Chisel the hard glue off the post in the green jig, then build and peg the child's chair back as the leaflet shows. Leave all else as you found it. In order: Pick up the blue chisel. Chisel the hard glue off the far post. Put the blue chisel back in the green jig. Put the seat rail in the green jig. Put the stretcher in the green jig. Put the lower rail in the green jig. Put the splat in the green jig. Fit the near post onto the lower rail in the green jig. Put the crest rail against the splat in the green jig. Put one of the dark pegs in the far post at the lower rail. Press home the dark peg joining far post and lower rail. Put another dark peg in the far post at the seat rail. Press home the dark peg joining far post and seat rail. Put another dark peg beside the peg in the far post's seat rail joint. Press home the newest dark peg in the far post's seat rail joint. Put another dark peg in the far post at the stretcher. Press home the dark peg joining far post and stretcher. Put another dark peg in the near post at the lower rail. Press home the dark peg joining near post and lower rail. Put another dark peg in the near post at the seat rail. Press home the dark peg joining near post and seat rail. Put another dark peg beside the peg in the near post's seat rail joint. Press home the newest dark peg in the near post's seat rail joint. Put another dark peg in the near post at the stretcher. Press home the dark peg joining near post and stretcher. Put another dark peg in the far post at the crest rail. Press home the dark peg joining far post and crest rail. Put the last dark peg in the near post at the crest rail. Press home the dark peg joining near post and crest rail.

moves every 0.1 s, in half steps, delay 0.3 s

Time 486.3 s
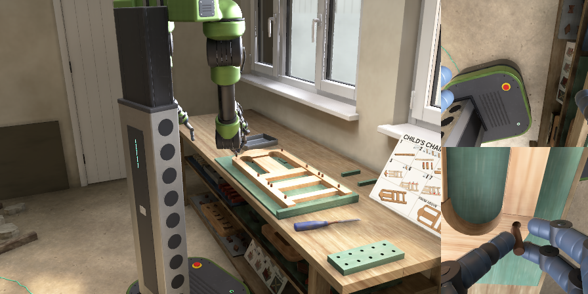C518 R515669748490600500419492441006t500492645i512520647m488511646e503621652 L442661771499600500595501531111t500565646i512437647m488437647e435624682

hold
R498498499
R497500501
R496502499
R494504501498500499500
R493504500
R493504500
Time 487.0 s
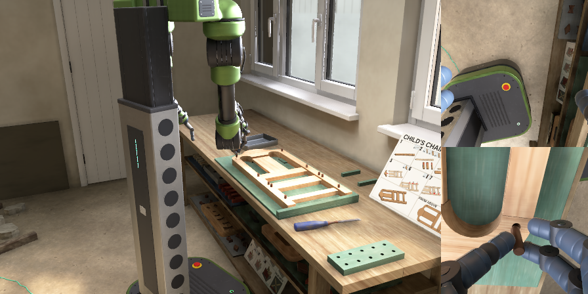C518 R515670748490600500419492441006t500492645i512520647m488511646e503621652 L442661771499600500595501531111t500565646i512437647m488437647e435624682

hold
R497502498
R497500498
hold
hold
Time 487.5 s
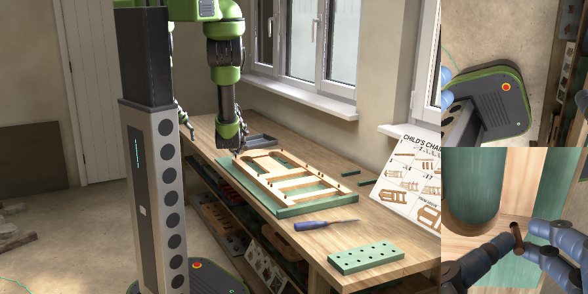C518 R514671748491600499419492441006t500492645i512520647m488511646e503621652 L442661771499600500595501531111t500565646i512437647m488437647e435624682

hold
R501500498498500499500
R504500498
R504502498
R501504498
R501506498
